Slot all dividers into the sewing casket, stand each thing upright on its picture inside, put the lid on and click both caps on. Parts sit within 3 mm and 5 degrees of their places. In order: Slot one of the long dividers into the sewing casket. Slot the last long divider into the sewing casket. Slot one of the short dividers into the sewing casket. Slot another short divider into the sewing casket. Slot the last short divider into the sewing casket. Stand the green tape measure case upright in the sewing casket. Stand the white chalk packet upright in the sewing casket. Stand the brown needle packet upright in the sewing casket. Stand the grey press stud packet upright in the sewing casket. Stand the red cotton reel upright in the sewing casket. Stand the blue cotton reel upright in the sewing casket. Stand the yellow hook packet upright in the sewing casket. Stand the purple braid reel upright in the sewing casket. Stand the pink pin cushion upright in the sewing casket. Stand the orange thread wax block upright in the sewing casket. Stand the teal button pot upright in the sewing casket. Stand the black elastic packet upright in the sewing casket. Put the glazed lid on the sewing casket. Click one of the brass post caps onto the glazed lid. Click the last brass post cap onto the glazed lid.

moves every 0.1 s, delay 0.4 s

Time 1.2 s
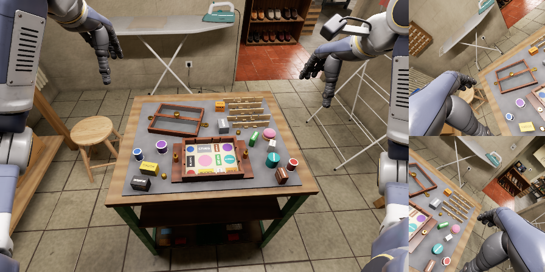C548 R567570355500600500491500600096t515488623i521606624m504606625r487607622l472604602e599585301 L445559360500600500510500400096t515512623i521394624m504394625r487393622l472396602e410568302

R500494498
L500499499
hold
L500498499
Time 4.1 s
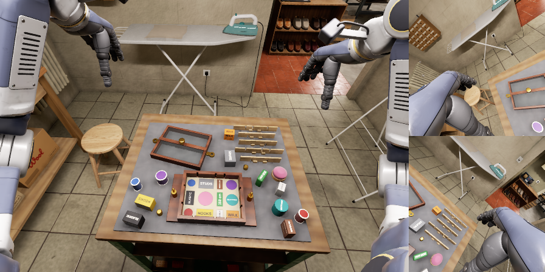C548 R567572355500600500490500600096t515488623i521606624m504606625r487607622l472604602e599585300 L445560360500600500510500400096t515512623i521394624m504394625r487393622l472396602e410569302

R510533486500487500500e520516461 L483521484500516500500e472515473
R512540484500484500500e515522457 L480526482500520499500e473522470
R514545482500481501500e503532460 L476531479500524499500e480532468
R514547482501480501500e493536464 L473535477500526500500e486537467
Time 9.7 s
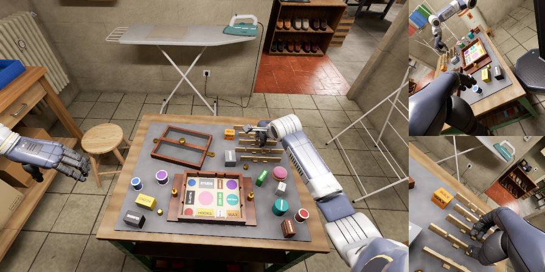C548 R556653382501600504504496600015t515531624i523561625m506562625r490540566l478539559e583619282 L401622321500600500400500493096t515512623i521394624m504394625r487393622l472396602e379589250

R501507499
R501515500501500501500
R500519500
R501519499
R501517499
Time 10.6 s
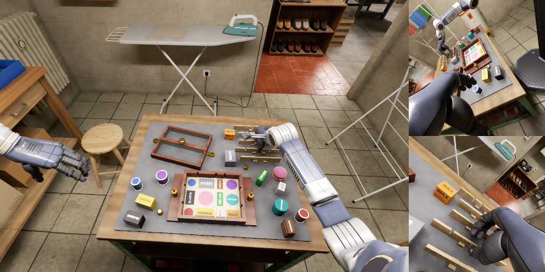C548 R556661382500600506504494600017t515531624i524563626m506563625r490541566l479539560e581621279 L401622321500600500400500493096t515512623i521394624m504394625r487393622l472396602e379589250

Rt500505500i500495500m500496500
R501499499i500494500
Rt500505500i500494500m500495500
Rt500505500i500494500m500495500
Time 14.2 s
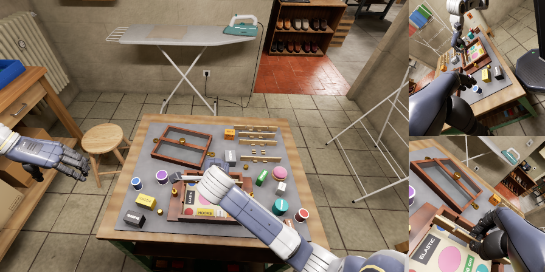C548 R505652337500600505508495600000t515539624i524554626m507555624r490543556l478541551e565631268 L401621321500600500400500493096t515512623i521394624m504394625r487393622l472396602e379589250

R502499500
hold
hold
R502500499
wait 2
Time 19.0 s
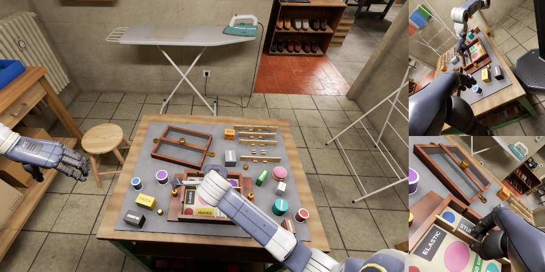C548 R505662337502600500507500600000t515539624i524554626m506555625r490543556l478542551e565632266 L401622321500600500400500493096t515512623i521394624m504394625r487393622l472396602e379589250

Rt500497500i499505500m500502500r500499502l500499501
R501498499i500503500r500498504l501498503
R501490499r500496505l501498506
R502480500r500498506l500499503
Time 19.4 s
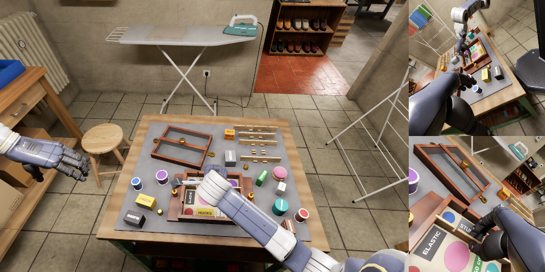C548 R505662337502600500507500600006t515537624i524557626m506558625r490543556l478542551e565632266 L401622321500600500400500493096t515512623i521394624m504394625r487393622l472396602e379589250

R503470501i500499499r500500504l500500502e504493520
R505465505r500501503l500500502e505491526
R515470518501499500500r500500502e508490524
R525479532502499501500t500497500i500503500m500503500r500500502e512490519
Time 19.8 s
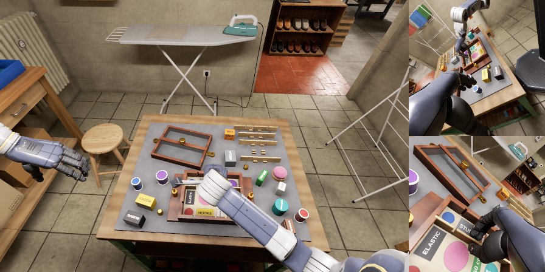C548 R505660337502600500507500600012t515534624i524561626m506560625r490541559l479540554e565632267 L401621321500600500400500493096t515512623i521394624m504394625r487393622l472396602e379589250

R533489542502500501500r500500502l500500502
R536497546502500500500
R536500546502500500500
R535500546503499500500l501499501
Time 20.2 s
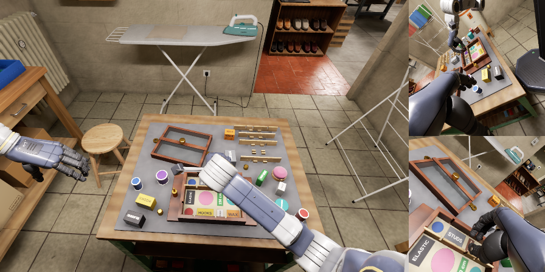C548 R508647341502600501506499600011t515534624i524560625m506560625r490541564l478540557e567628276 L401621321500600500400500493096t515512623i521394624m504394625r487393622l472396602e380589250

R535499547503499500500e514485516
R536499546503500501500e513483518
R537500546503500501500e511483518
R536500546503500500500
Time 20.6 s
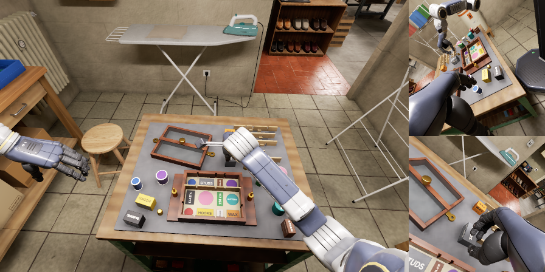C548 R522644361501600503506497600017t515531624i524563625m506563625r490541566l478540559e573624282 L401621321500600500400500493096t515512623i521394624m504394625r487393622l472396602e379589250

R535499547503500500500
R534500546503499500500
R534500544503499500500
R532501541503500500500
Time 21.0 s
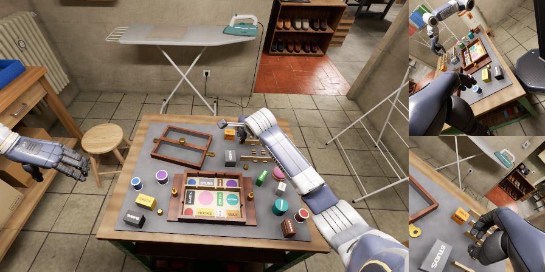C548 R538644383501600507505493600017t515531624i524563625m506563625r490540566l479539560e578617289 L401621321500600500400500493096t515512623i521394624m504394625r487393622l472396602e379589250

R525508533503500500500
R518516523
R510520512
R504518504
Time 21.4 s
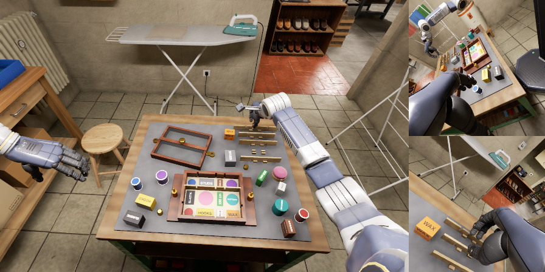C548 R553644404500600510504490599017t515531624i524563625m506563625r490540566l479539560e579607299 L401621321500600500400500493096t515512623i521394624m504394625r487393622l472396602e379589250

R501512500
hold
hold
hold
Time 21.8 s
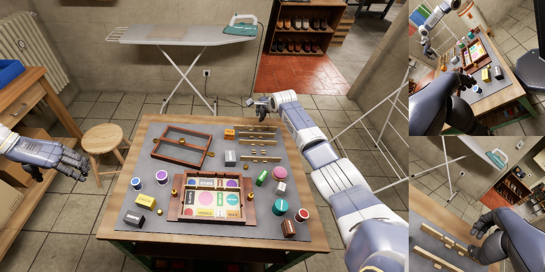C548 R561650415500599512504488599017t515531624i524563625m506563625r490540566l479539560e576601306 L401621321500600500400500493096t515512623i521394624m504394625r487393622l472396602e379589249

hold
hold
R499500498
hold
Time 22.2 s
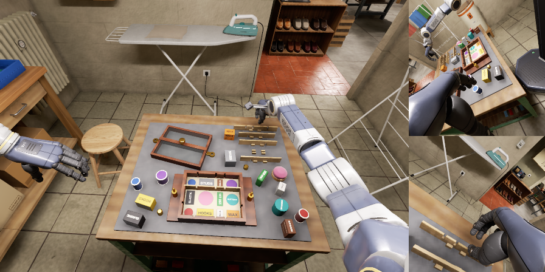C548 R562653416500599512504488599017t515531624i524563625m506563625r490540566l479539560e575601306 L401621321500600500400500493096t515512623i521394624m504394625r487393622l472396602e379589250

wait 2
R501507498
R501515498
R501519498
R501519498
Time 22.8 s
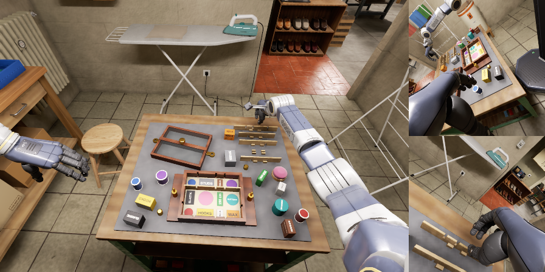C548 R561653416500599512504488599017t515531624i524563625m506563625r490540566l479539560e575601306 L401621321500600500400500493096t515512623i521394624m504394625r487393622l472396602e379589250

R501516498
R501512498
R501506498
hold
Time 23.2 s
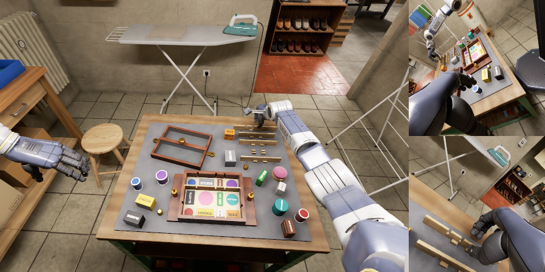C548 R562660415500599512504488599017t515531624i524563625m506563625r490540566l479539560e573602306 L401621321500600500400500493096t515512623i521394624m504394625r487393622l472396602e379589250

R500499499
Rt500504500i500497500m500496500
Rt500505500i500496500
Rt500505500i500496500m500496500
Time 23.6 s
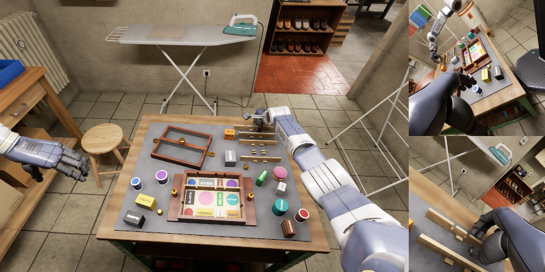C548 R562665415500599512504488599017t515531624i524563625m506563625r490540566l479539560e571602306 L401621321500600500400500493096t515512623i521394624m504394625r487393622l472396602e379589250

Rt500505500i500495500m500495500
Rt500504500i500495500
Rt500504500i500495500m500495500
Rt500499500i500495500m500495500
Rt500504498i499498499m500499499
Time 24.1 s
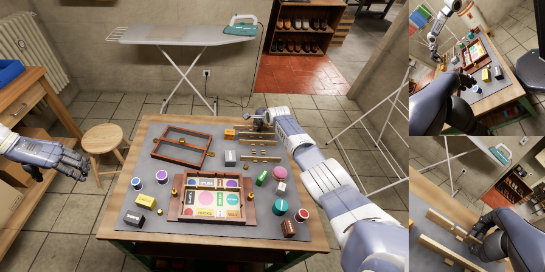C548 R562665415500599512504488599008t515536624i524559625m506558625r490540566l479539560e571602307 L401621321500600500400500493096t515512623i521394624m504394625r487393622l472396602e379589250

Rt501511496i498497498m500497498r500500498l500500498
Rt502518493i498495497m499495496r500500497
Rt502517494i499493497m499493496l501500497
Rr500500497
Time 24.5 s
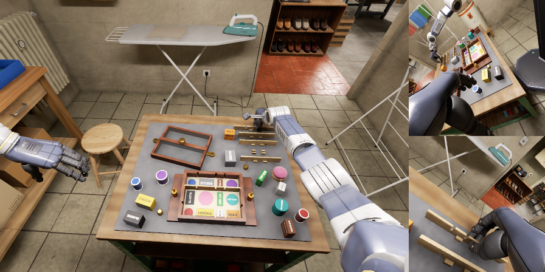C548 R561665415500599512504488599003t515536625i524554626m506554626r490540566l479539560e571602307 L401621321500600500400500493096t515512623i521394624m504394625r487393622l472396602e379589250

Rt502514495i498492497r500500497l501501497
hold
Rr500500497l500500498
R501498498l500500498
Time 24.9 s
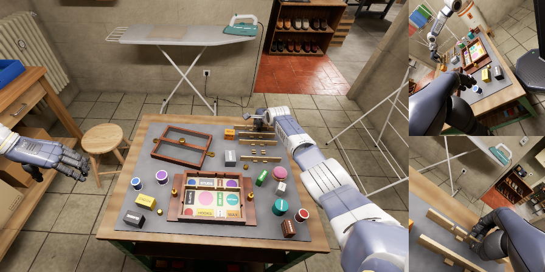C548 R561665415500599512504488599000t515540624i524555625m506555625r490540563l479539557e571602307 L401621321500600500400500493096t515512623i521394624m504394625r487393622l472396602e379589250

R501491498r500500497l500500498
R500482498e507496500
R500473498t501514495r499501498l500501498e510494500
R500466497500499500500e511495499
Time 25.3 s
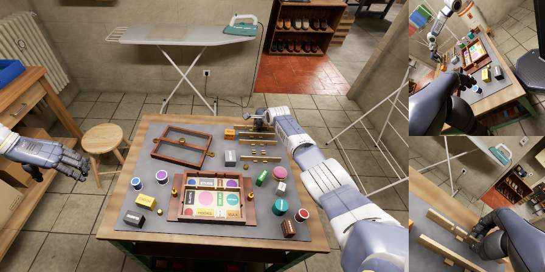C548 R561665415500599512504488599000t515540624i523555625m506555625r491540560l479540554e571602307 L401621321500600500400500493096t515512623i521394624m504394625r487393622l472396602e379589250

R497464491500493500500
R492468483500485500500r500501499l500501499
R487481477499478501500
R485493474499474501500
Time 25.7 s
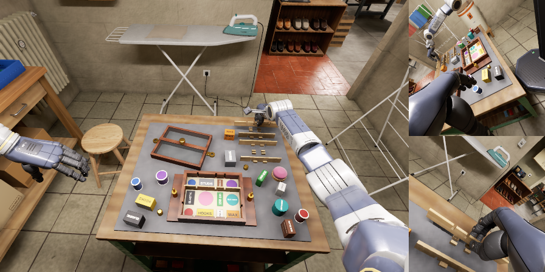C548 R561654415500599512504488599000t515540624i523555625m506555625r490541557l479541552e576601305 L401622321500600500400500493096t515512623i521394624m504394625r487393622l472396602e379590250

R485499473499474500500r500502499
R485500473499474500500
R484500472499473500500
R484500472499473500500
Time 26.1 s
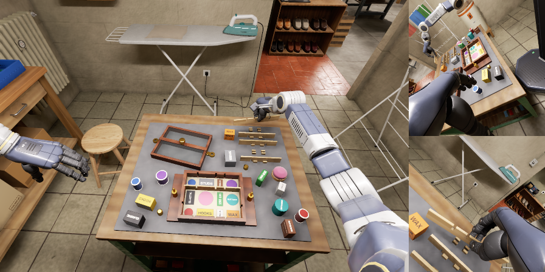C548 R557645408497599512479488597000t515540624i523555625m506555625r490542556l478541551e581603301 L401621321500600500400500493096t515512623i521394624m504394625r487393622l472396602e379589250

R484500473499473501500e504499498
R484500473499473501500
R485500473500473500500
R484500473500473500500
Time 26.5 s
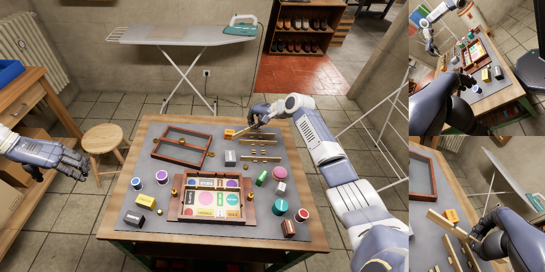C548 R550645396494599509442489581000t515540624i523555625m506555625r490543556l478542551e584607296 L401621321500600500400500493096t515512623i521394624m504394625r487393622l472396602e379589250

R484500473499474500500
R484500473499474500500
R483501472499473500500
R484500473499473499500
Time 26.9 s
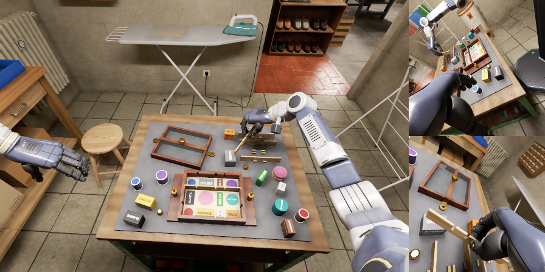C548 R543645384492599506415490551000t515540624i523555625m506555625r490543556l478542551e585607295 L401621321500600500400500493096t515512623i521394624m504394625r487393622l472396602e379589250

R484500473500474499500e496493509
R484499473500474500500
R484499473499474500500
R484500473499474499500
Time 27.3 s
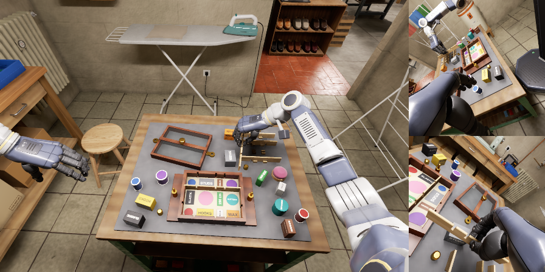C548 R535645372491600502401491513000t515540624i523555625m506555625r490543556l478542551e584606297 L401621321500600500400500493096t515512623i521394624m504394625r487393622l472396602e379589250

R484500473500474499500
R484499473500474500500
R484499473500474500500
R484499473500474500500
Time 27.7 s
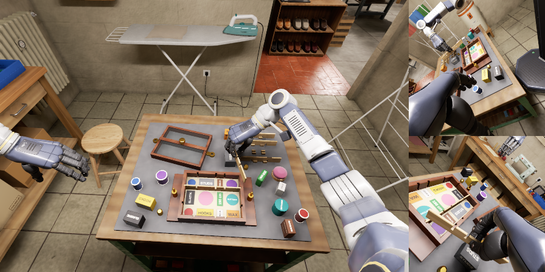C548 R528645360492600498404492473000t515540624i523555625m506555625r490543556l478542551e582604300 L401621321500600500400500493096t515512623i521394624m504394625r487393622l472396602e379589250

R484500473500474499500e489495509
R485500473500474499500e490493509
R485499473500474500500e491491510
R484499472500474500500e492486512
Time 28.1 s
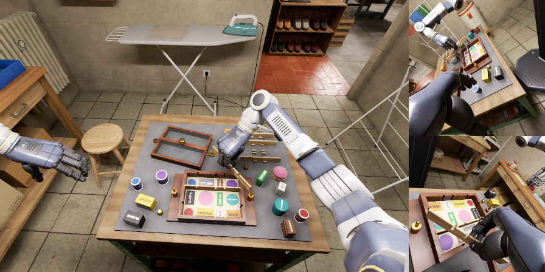C548 R520645347494600496426493433000t515540624i523555625m506555625r490543556l478542551e576604304 L401621321500600500400500493096t515512623i521394624m504394625r487393622l472396602e379589250

R484499472501474500500e491483514
R484500472501475500500e490482514
R484504471500480500500e490485512
R485509473500485500500e489493507
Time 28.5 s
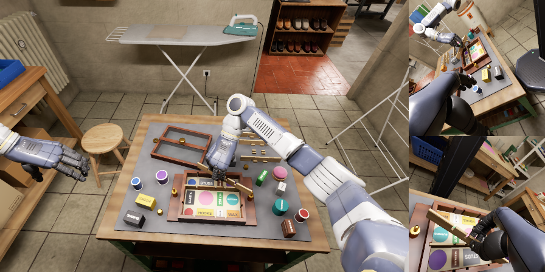C548 R513645336497600495455494411000t515540624i523555625m506555625r490543556l478542551e573601307 L401621321500600500400500493096t515512623i521394624m504394625r487393622l472396602e379589250

R490514482500492500500e491502501
R496516491e494506498
R500510496
hold
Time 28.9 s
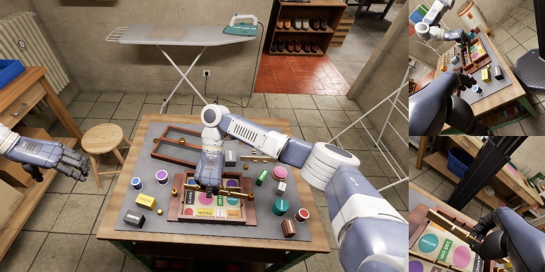C548 R506646324499600495488495401000t515540624i523555625m506555625r490543556l478542551e570594312 L401621321500600500400500493096t515512623i521394624m504394625r487393622l472396602e379589250

hold
hold
hold
hold
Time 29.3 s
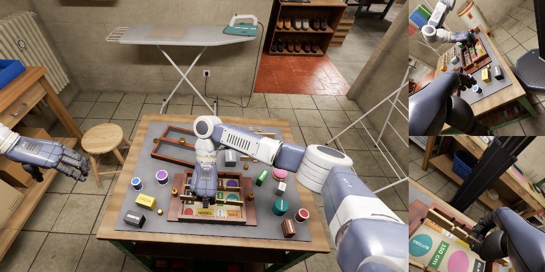C548 R504652320500600495492495400000t515540624i523555625m506555625r490543556l478542551e567596312 L401621321500600500400500493096t515512623i521394624m504394625r487393622l472396602e379589250

hold
R502499500
hold
Rt500514495
R501500499
hold
R501501499499499500500
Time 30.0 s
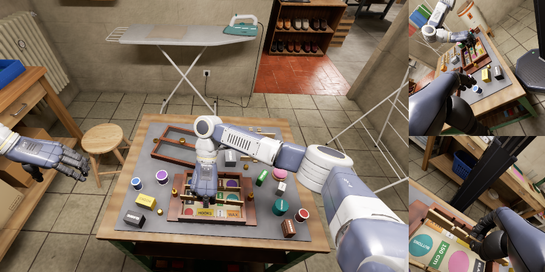C548 R504651321500600495492495400000t515540624i523555625m506555625r490543556l478542551e567596312 L401621321500600500400500493096t515512623i521394624m504394625r487393622l472396602e379589250

R502503499499497500500
R502504499499496500500
R502504499499497500500
R502504499500498502500
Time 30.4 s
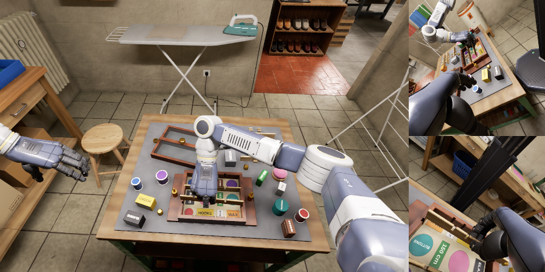C548 R504652321500600495492495400000t514539624i523555625m506555625r490543556l478542551e567596312 L401621321500600500400500493096t515512623i521394624m504394625r487393622l472396602e379589250

R502503499500499503500
R502502499500500503500
R502502499
R502501499501500501500
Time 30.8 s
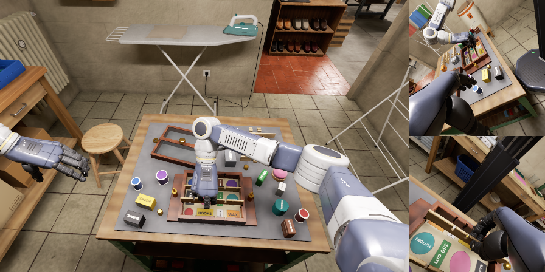C548 R505654321499600493497493400000t514539624i523555625m506555625r490543556l478542551e566596312 L401621321500600500400500493096t515512623i521394624m504394625r487393622l472396602e380589250

hold
hold
hold
R502499498
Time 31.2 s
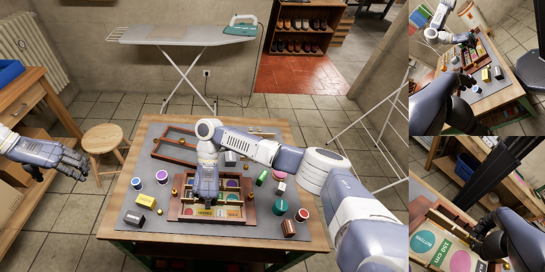C548 R505655321496600493498493400000t514539624i523555625m506555625r490543556l478542551e567597311 L401621321500600500400500493096t515512623i521394624m504394625r487393622l472396602e379589250

R503499498
R503500498
R502500498500500499500
R501501499
R501502500500500498500
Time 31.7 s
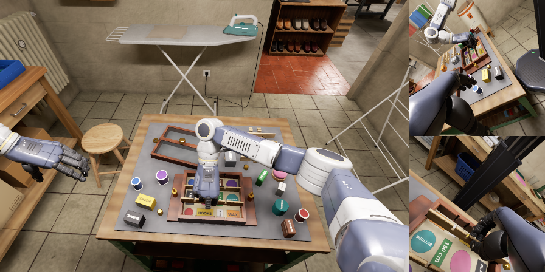C548 R505655320496600494498494400000t514539624i523555625m506555625r490543556l478542551e568597311 L401621321500600500400500493096t515512623i521394624m504394625r487393622l472396602e379589250

R500502499500500498500
R500501498501500498500
R500501498
R500501499500500499500
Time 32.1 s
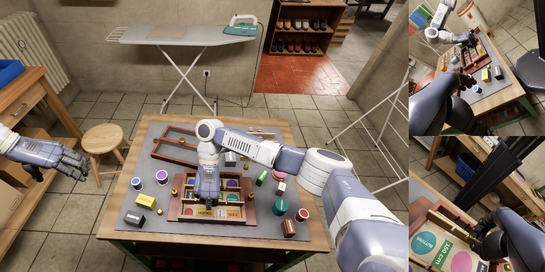C548 R505655320497600494498494400000t514539624i523555625m506555625r490543556l478542551e568597311 L401621321500600500400500493096t515512623i521394624m504394625r487393622l472396602e379589250

R500503500
R500504500
R501504499
R501504499
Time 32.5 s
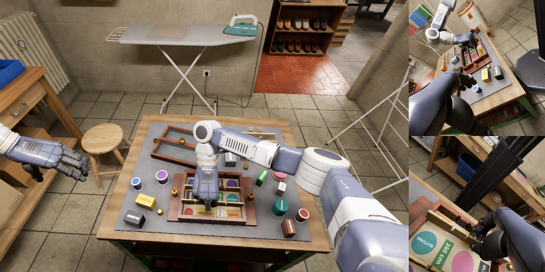C548 R505656320500600495497495400000t514539624i523555625m506554625r490543556l478542551e566597311 L401621321500600500400500493096t515512623i521394624m504394625r487393622l472396602e379589250

R500505499
R500506499
R501500499
R501498499
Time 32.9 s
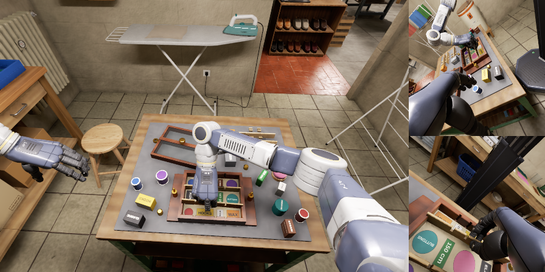C548 R505658320501600494497494400000t514539624i523555625m506554624r490543556l478542551e565598311 L401621321500600500400500493096t515512623i521394624m504394625r487393622l472396602e379589250

hold
hold
hold
hold
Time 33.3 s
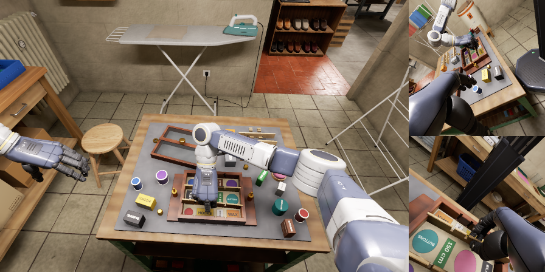C548 R505658320501600494497494400000t514539624i523554625m506554624r490543556l478542551e565598311 L401621321500600500400500493096t515512623i521394624m504394625r487393622l472396602e379589250

hold
R502499500
R504497500500501502500
R504497499
R504499499500501501500
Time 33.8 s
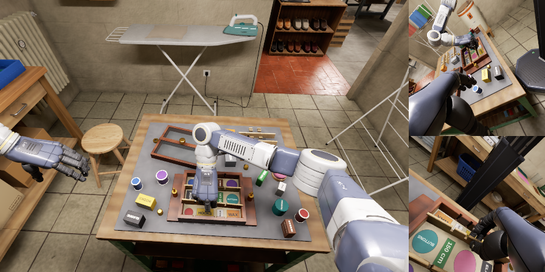C548 R505658320501600494497494400000t514539624i523554625m506554624r490543556l478542551e565598311 L401621321500600500400500493096t515512623i521394624m504394625r487393622l472396602e379589250

Rt503514495i499493497m500494497
R503501499500500499500
R503502499500499498500
R503502500500500497500
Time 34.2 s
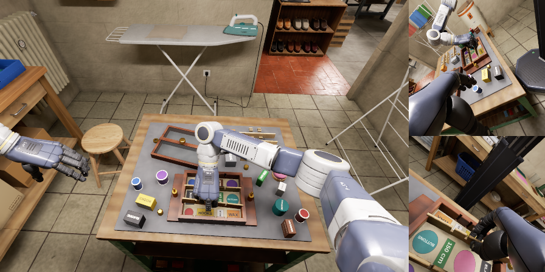C548 R506658320498600494496494400000t513539624i523554625m506554624r490543556l478542551e567598311 L401621321500600500400500493096t515512623i521394624m504394625r487393622l472396602e380589250

R502501499
R502501498500500498500
R502502498500499498500
R501502499500499498500
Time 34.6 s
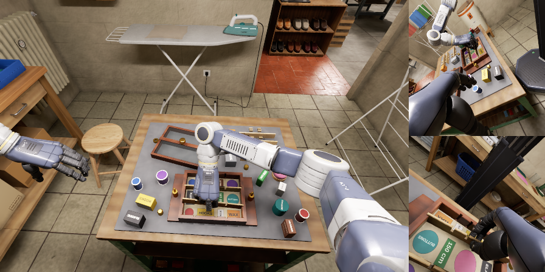C548 R506658321500600494496494400000t514539624i523554625m506554624r490543556l478542551e567598311 L401621321500600500400500493096t515512623i521394624m504394625r487393622l472396602e380589250

R501503499500500497500
R501504499500500497500
R500505499500500497500
R501499499500500500500
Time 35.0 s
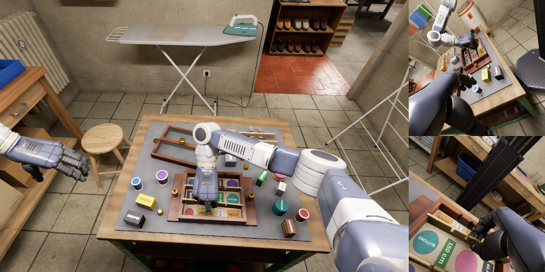C548 R506659320503600494496494400000t514539624i523554625m506554624r490543556l478542551e565598311 L401621321500600500400500493096t515512623i521394624m504394625r487393622l472396602e380589250

R502498499
hold
hold
hold
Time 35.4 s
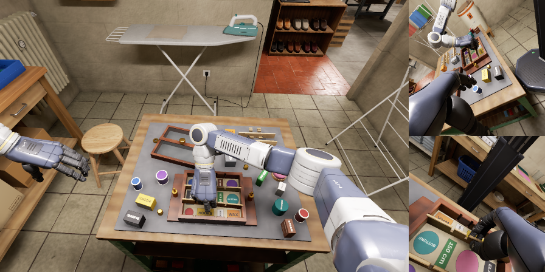C548 R505659321506600494496494400000t514539624i523554625m506554624r490543556l478542551e563598312 L401621321500600500400500493096t515512623i521394624m504394625r487393622l472396602e380589250

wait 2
R503499499
R505497499500501501500
hold
R504499499
